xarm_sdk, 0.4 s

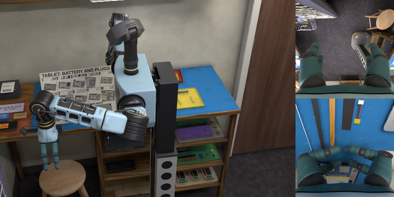R 111 -607 869, 6 1 -100, -12 99 0, 14, tips 19 -16 109, 19 15 109, -19 15 109, -19 -15 109. L 387 409 1290, 0 0 -100, 0 -100 0, 112, tips 19 66 131, 19 -66 131, -19 -66 131, -19 66 131. Base. Camera 207 1409 2227, -13 -80 -59, -99 16 1
right.set_servo_cartesian([111.1, -607.0, 869.4, -179.9, 3.4, -173.2])
right.set_gripper_position(110)
right.move_thumb(18.6, -15.6, 108.9)
right.move_index(18.6, 15.0, 109.2)
right.move_middle(-18.6, 14.7, 108.6)
right.move_ring(-18.6, -15.4, 108.7)
left.set_servo_cartesian([387.0, 408.7, 1289.6, 179.9, 0.1, 0.0])
left.set_gripper_position(850)
left.move_thumb(18.6, 66.1, 131.1)
left.move_index(18.6, -66.1, 131.0)
left.move_middle(-18.6, -66.1, 131.0)
left.move_ring(-18.6, 66.1, 131.0)
base.move(0.0, 0.0, 0.0)

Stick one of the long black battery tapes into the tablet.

right.set_servo_cartesian([78.6, -608.9, 850.8, -179.9, 3.4, -179.2])
right.set_gripper_position(108)
right.move_thumb(18.6, -15.7, 108.9)
right.move_index(18.6, 15.1, 109.1)
right.move_middle(-18.6, 14.0, 108.4)
right.move_ring(-18.6, -15.5, 108.6)
left.set_servo_cartesian([386.9, 408.8, 1289.6, 180.0, 0.1, 0.0])
base.move(0.1, -0.2, 0.0)
